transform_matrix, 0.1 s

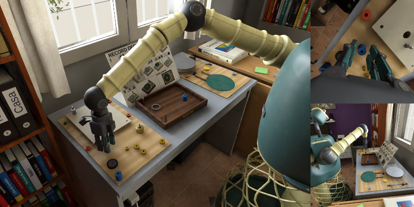R 782 264 49, 0 0 -100, 1 -100 0, 36. Base. Camera 383 780 734, 26 -75 -61, -95 -33 -1
matrix: 1.000 0.011 0.000 0.782 0.011 -1.000 0.005 0.264 0.000 -0.005 -1.000 0.049; gripper: 0.036
base: 0.000 0.000 0.000

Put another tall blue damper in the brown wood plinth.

matrix: 1.000 0.011 0.001 0.782 0.011 -1.000 0.005 0.263 0.001 -0.005 -1.000 0.048; gripper: 0.000
